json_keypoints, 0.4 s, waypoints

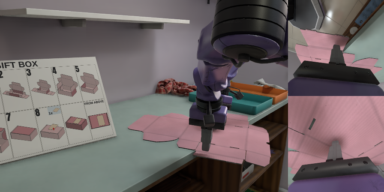R 505 -37 818, 0 24 -97, -94 34 8, 0. L 403 201 846, 8 -19 -98, 94 33 1, 0. Base. Camera 50 878 1166, 64 -73 -23, -75 -67 2
{"right": {"points": [504.6, -65.7, 934.2, 514.3, -40.2, 816.9, 495.6, -33.3, 818.5]}, "left": {"points": [393.2, 223.7, 963.4, 412.2, 204.5, 846.1, 393.3, 197.8, 845.8]}, "base": [0.0, 0.0, 0.000]}

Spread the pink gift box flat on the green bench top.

{"right": {"points": [504.3, -66.5, 930.0, 513.7, -40.8, 812.7, 495.0, -33.9, 814.4]}, "left": {"points": [391.9, 228.2, 944.2, 410.7, 209.0, 826.9, 391.8, 202.3, 826.7]}}
